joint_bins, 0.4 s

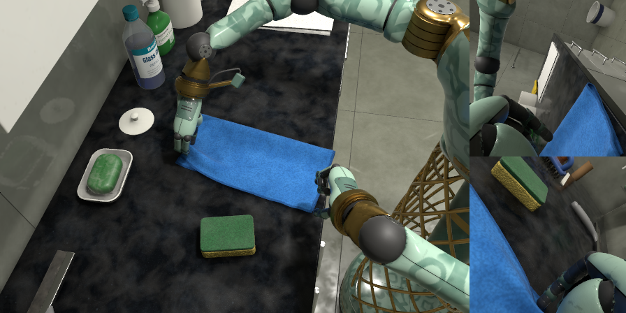R joints 98 66 68 66 -56 -46 -55, 481 -367 32, 9 -11 -99, 79 62 0, 7, tips 13 25 104, 13 52 106, 5 36 63. L joints 82 18 100 86 -59 -53 -78, 368 -98 101, 19 -45 -87, 60 76 -26, 26, tips 13 -13 105, 13 -66 105, 6 -37 62. Torso joints 706. Camera 641 166 724, -26 -53 -81, -85 53 -7

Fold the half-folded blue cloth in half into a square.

128 128 128 128 128 128 128 2 128 132 128 128 123 128 128 128 128 128 128 128 128 128 128 128 81 128 128 128 128 128 128 128 128 128 128
